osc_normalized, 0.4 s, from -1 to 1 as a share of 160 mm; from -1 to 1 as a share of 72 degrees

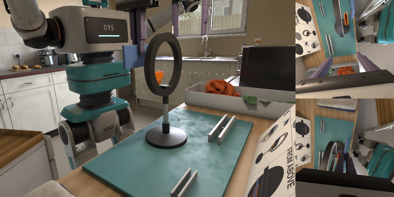R 384 -56 1142, -1 0 -100, -99 -15 1, 8. L 409 184 1194, 0 0 -100, -99 -15 0, 100. Base. Camera 815 -452 1161, -68 67 -29, 71 70 -4

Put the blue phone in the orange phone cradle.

[0.041, 0.253, 0.003, 0.000, 0.000, 0.000, 0.99, 0.000, 0.000, 0.000, 0.000, 0.000, 0.000, -0.56, 0.000, 0.000, 0.000]
